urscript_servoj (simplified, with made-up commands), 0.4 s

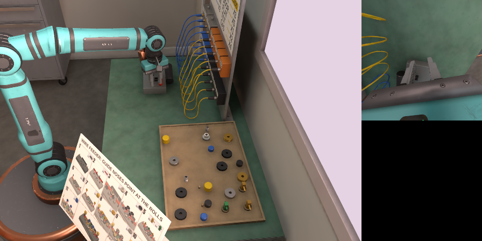R joints 4 -5 105 0 79 -98, 604 -37 117, 1 1 -100, -100 -6 -1, 30. Base. Camera 192 -1101 1018, 32 63 -71, 90 -44 2
servoj([0.0712, -0.0869, 1.8370, 0.0057, 1.3834, -1.7038])
rq_move(185)
set_base([0.000, 0.000, 0.0000])

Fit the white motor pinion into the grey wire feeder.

servoj([0.2745, -0.0915, 1.8509, -0.0034, 1.3797, -2.0929])
